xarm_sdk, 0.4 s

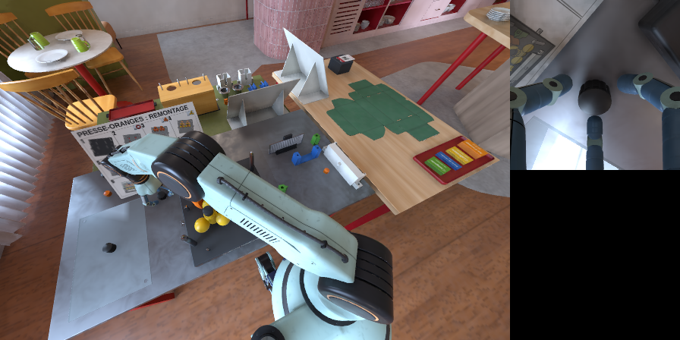R 468 439 817, 0 0 -100, -97 -26 0, 52, tips 0 -34 147, 29 17 147, -29 16 146. Base. Camera 38 183 1489, 49 -21 -85, -38 -92 0
arm.set_servo_cartesian([467.8, 439.3, 817.0, -179.9, -0.3, -74.8])
arm.set_gripper_position(308)
arm.move_thumb(0.0, -34.1, 147.0)
arm.move_index(29.4, 16.6, 146.5)
arm.move_middle(-29.1, 16.5, 146.4)
base.move(0.0, 0.0, 0.0)

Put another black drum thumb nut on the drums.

arm.set_servo_cartesian([467.8, 439.3, 815.7, -179.8, -0.3, -74.8])
arm.set_gripper_position(197)
arm.move_thumb(0.0, -24.7, 145.4)
arm.move_index(20.4, 11.6, 145.0)
arm.move_middle(-20.1, 11.5, 144.9)
base.move(0.0, -0.1, 0.0)
